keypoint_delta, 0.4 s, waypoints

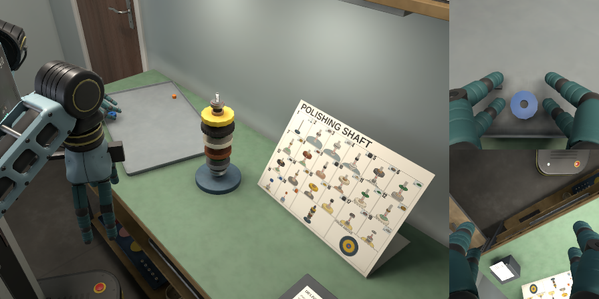R -209 459 451, 0 100 0, -20 0 98, 112, tips 19 -66 131, 19 66 131, -19 66 131, -19 -66 131. L -447 780 1296, 64 70 31, 44 0 -90, 48, tips 19 32 131, 19 -32 131, -19 -32 131, -19 32 131. Base. Camera 812, 0 60 80, 100 0 0

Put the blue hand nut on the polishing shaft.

R500500500500500501500500501 L499502500498500507503500494t500496500i500505500m500505500r500495500 B500500500
